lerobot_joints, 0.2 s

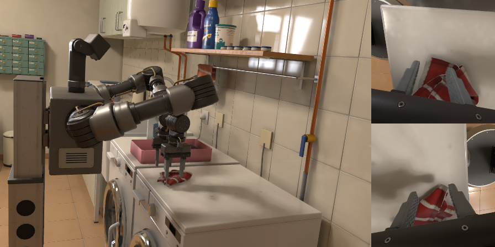R joints 114 19 -107 124 -70 14 100, 424 -124 913, 0 0 -100, -100 -8 0, 53. L joints 112 8 -107 114 -69 15 98, 434 54 900, 0 0 -100, 99 -13 0, 47. Torso joints 637. Base. Camera -46 -1429 1375, 35 92 -18, 94 -34 8
{"right_j1.pos": 114.3, "right_j2.pos": 18.6, "right_j3.pos": -106.8, "right_j4.pos": 123.6, "right_j5.pos": -69.9, "right_j6.pos": 14.2, "right_j7.pos": 99.8, "right_grip.pos": 48, "left_j1.pos": 112.3, "left_j2.pos": 7.7, "left_j3.pos": -106.8, "left_j4.pos": 114.0, "left_j5.pos": -68.6, "left_j6.pos": 14.7, "left_j7.pos": 98.2, "left_grip.pos": 43, "t1.pos": 636.7, "forward.pos": 0.0, "left.pos": 0.0, "turn_left.pos": 0.0}

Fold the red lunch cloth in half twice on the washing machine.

{"right_j1.pos": 113.9, "right_j2.pos": 18.6, "right_j3.pos": -106.5, "right_j4.pos": 125.2, "right_j5.pos": -69.9, "right_j6.pos": 13.5, "right_j7.pos": 104.8, "right_grip.pos": 50, "left_j1.pos": 112.0, "left_j2.pos": 7.3, "left_j3.pos": -106.8, "left_j4.pos": 114.0, "left_j5.pos": -68.5, "left_j6.pos": 14.4, "left_j7.pos": 98.6, "left_grip.pos": 43, "t1.pos": 636.7, "forward.pos": 0.0, "left.pos": 0.0, "turn_left.pos": 0.0}
